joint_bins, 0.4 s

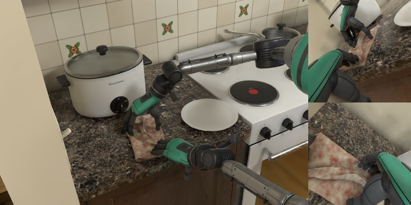R joints -44 58 46 104 65 -51 4, 365 -570 15, 1 -1 -100, 98 -22 2, 77, tips 15 1 125, 21 92 126, 4 94 125, -13 92 122, -28 93 108. L joints 64 -21 -96 59 -138 22 -154, 346 -399 -3, 10 -38 -92, -26 88 -39, 96, tips 15 12 123, 21 -106 124, 4 -106 126, -13 -107 122, -28 -104 102. Torso joints 321. Camera 669 220 669, -34 -77 -54, -90 44 -6

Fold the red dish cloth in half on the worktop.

128 129 127 127 128 128 128 123 129 142 127 127 120 128 128 121 128 128 123 128 128 123 128 127 126 126 124 130 125 126 255 128 128 128 128 128 128 128 128 128 128 128 128 128 128 128 128
